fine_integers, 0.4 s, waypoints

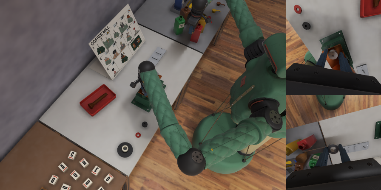R 509 -303 242, 0 0 -100, 38 93 0, 33. L 741 134 143, 0 0 -100, 52 -86 0, 36. Camera 691 897 1384, 4 -51 -86, -99 -15 4
50872,-30295,24164,-6003,-30830,-22,3346,74078,13439,14262,-30239,-8423,-17,3609

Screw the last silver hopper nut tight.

50878,-30329,24198,-5999,-30826,5,43,74084,13437,14306,-26177,-17425,17,3609
